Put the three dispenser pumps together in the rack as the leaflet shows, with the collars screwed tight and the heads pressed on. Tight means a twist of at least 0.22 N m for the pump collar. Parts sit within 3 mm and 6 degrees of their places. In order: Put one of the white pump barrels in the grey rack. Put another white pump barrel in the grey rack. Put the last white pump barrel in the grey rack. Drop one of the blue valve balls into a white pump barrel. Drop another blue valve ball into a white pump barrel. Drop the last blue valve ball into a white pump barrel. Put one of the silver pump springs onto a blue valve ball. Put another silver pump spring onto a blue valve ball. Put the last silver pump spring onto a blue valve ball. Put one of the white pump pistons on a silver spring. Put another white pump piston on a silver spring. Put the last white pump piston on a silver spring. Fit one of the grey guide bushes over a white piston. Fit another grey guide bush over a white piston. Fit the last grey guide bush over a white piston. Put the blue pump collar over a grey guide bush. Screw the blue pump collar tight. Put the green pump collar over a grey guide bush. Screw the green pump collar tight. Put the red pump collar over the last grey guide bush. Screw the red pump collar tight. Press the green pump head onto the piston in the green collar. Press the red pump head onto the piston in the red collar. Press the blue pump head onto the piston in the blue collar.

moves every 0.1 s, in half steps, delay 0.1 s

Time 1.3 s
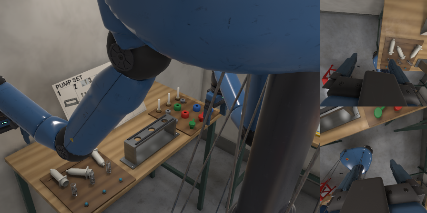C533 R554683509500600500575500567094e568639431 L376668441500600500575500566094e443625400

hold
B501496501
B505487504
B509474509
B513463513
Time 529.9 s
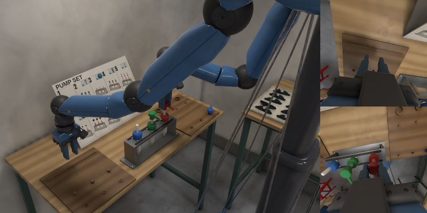C533 R503682528501600499566500575030e580636514 L411707477500600500567500575030e481620449

hold
R500506500
R500512500
R502514499
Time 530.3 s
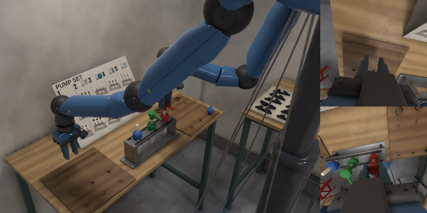C533 R503682528500600499566500575030e580636514 L411707477500600500567500575030e481620449

R503520500
R503522500
R501518502
R503520500
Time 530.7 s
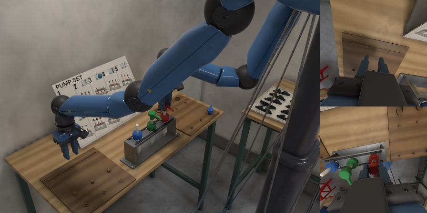C533 R503683528500600500566500575030e581636514 L411707476500600500567500575030e481620449

R503522500
R503524500
hold
R503526500
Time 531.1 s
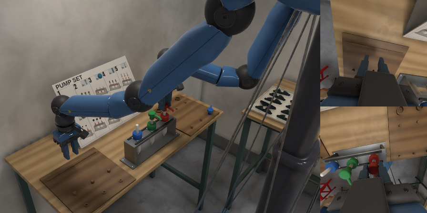C533 R503683528500600500566500575030e581636514 L411707476500600501567500575030e481620449

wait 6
R498510501
R501518502
hold
R504516499
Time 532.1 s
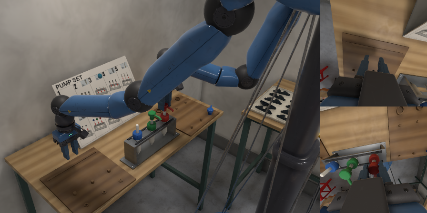C533 R503683528500600499566500575030e580636514 L411707477500600500567500575030e481620449

hold
hold
hold
R501510502
R501504502
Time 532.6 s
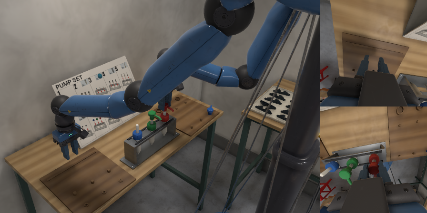C533 R503683528500600500566500575030e581637514 L411707476500600500567500575030e481620449

R501500502
R501496502
hold
R502496499
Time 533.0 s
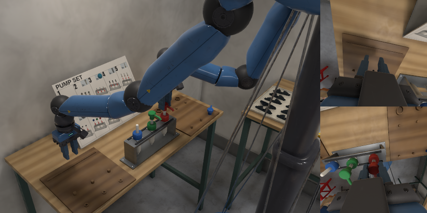C533 R503683529501600499566500575030e581637514 L411707477500600500567500575030e481620449

hold
hold
hold
hold
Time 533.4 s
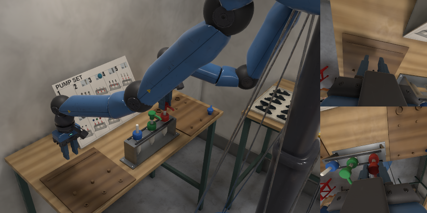C533 R503682528500600499566500575030e581637514 L411707477500600500567500575030e481620449

hold
R500500500
hold
hold
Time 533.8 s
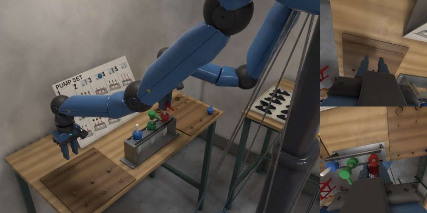C533 R503682528500600499566500575030e581637514 L411707477500600500567500575030e481620449

R500500500
R500502500
hold
R500502500500500500518
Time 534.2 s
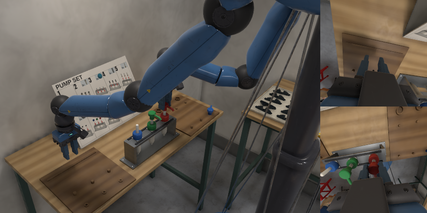C533 R503683528500600499566500575030e581637514 L411707477500600500567500575030e481620449

hold
hold
hold
hold
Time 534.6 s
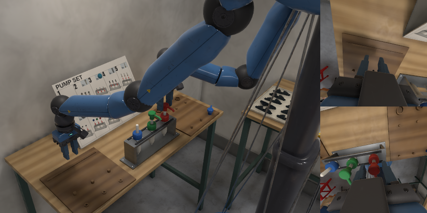C533 R503683528500600499566500575048e581636514 L411707477500600500567500575030e481620449

hold
R502500499
hold
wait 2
R500488500
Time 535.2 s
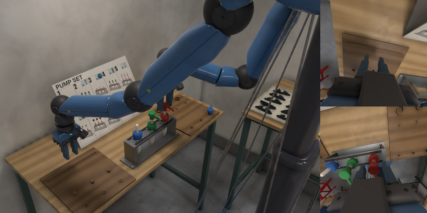C533 R503683528500600499566500575048e581637514 L411707477500600500567500575030e481620449

R501474502
R506468508500494500500
R510472517500486500500
R517484530500476500500
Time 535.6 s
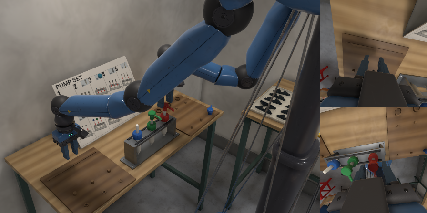C533 R504678530500600499564500577048e580636515 L411707477500600500567500575030e481620449

R524494540500468500500
R528500542500466500500
R531502539500466500500
R533508535502466499500
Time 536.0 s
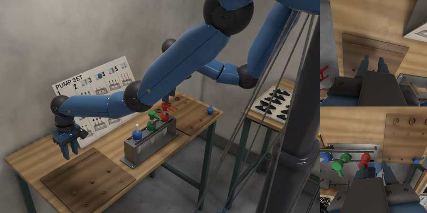C533 R509676538500600499544501590048e584637516 L411707477500600500567500575030e481620449

R537514530502466499500
R539518526500466500500
R539518526500466500500
R539518526500466500500
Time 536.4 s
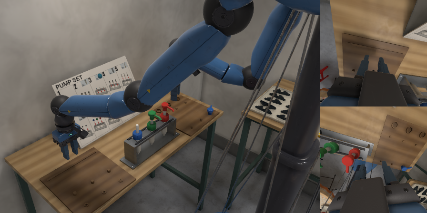C533 R517680545501600499519501598048e590638516 L411707477500600500567500575030e481620449

R539518526501466502500
R540520525503466500500
R539518526502466499500
R539518526500464500500
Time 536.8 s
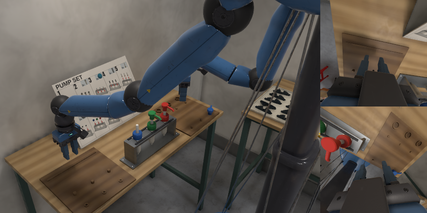C533 R526684550500600500492500600048e596639514 L411707477500600500567500575030e481620449

R539520526500464500500
R539518526502466499500
R540516525502466499500
R539518526500466500500
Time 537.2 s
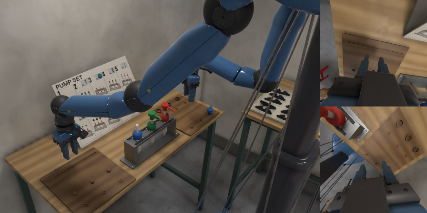C533 R534688556501600500466500594048e601640512 L411707477500600500567500575030e481620449

R538520524500466500500
R538524524500466500500
R538524524500466500500
R537524523502466499500
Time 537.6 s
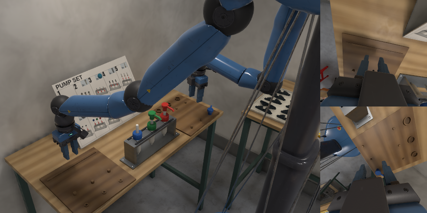C533 R543693562500600500443500582048e604640511 L411707477500600500567500575030e481620449

R537526523502466499500
R538524522500464500500
R538524522500464500500
R537524523502466499500
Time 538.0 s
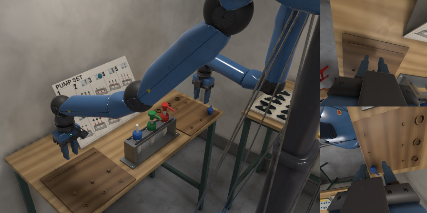C533 R551698567500600500423500563048e605640509 L411707477500600500567500575030e481620449

R537524523503466500500
R537524523501466502500
R538526522500466500500
R535528521502470499500
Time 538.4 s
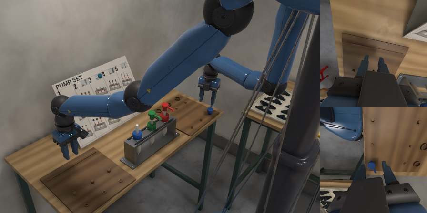C533 R559704572500600500409500541048e606640508 L411707477500600500567500575030e481620449

R527532517502476499500
R515538511500486500500
R504544505
R500542500
